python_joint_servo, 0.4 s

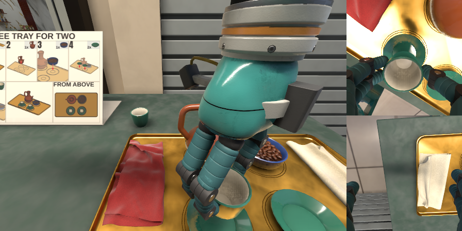R joints 85 114 -86 128 100 -72 -59, 298 -424 168, 0 0 -100, 0 100 0, 126, tips 0 -74 146, 12 73 147, -12 73 147. L joints 95 23 -81 107 -95 83 48, 314 -64 99, -1 0 -100, 58 -82 -1, 46, tips 0 32 145, 12 -29 146, -12 -33 146. Torso joints 480. Base. Head 0 30. Camera 199 0 259, 87 0 -50, 0 -100 0
right.servo_j([1.480, 1.989, -1.502, 2.233, 1.747, -1.259, -1.029])
right.gripper.move(0.126)
right.move_thumb(0.000, -0.074, 0.146)
right.move_index(0.012, 0.073, 0.147)
right.move_middle(-0.012, 0.073, 0.147)
left.servo_j([1.652, 0.396, -1.414, 1.861, -1.652, 1.448, 0.843])
left.gripper.move(0.046)
left.move_thumb(0.000, 0.032, 0.145)
left.move_index(0.012, -0.029, 0.146)
left.move_middle(-0.012, -0.033, 0.146)
torso.move(0.480)
base.move(0.000, 0.000, 0.000)
head.move(-0.001, 0.521)

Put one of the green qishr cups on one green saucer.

right.servo_j([1.480, 1.989, -1.502, 2.233, 1.747, -1.258, -1.029])
left.servo_j([1.695, 0.173, -1.405, 1.622, -1.645, 1.451, 0.831])
left.gripper.move(0.031)
left.move_thumb(0.000, 0.019, 0.143)
left.move_index(0.012, -0.022, 0.145)
left.move_middle(-0.012, -0.021, 0.144)
head.move(0.000, 0.520)
